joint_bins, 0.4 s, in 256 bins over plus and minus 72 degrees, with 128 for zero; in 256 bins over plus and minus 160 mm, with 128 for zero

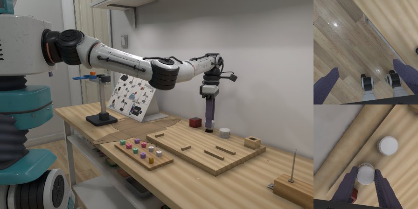R joints -48 65 64 70 70 -97 75, 180 -744 60, 0 0 -100, -89 45 0, 40. L joints 89 17 -63 78 83 -116 59, 508 92 247, 0 0 -100, 0 -100 0, 128. Torso joints 310. Base. Camera -729 -469 359, 97 -5 -23, -6 -100 -1

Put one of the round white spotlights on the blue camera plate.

122 132 143 129 128 117 129 61 129 128 128 127 128 127 128 255 124 128 128 128
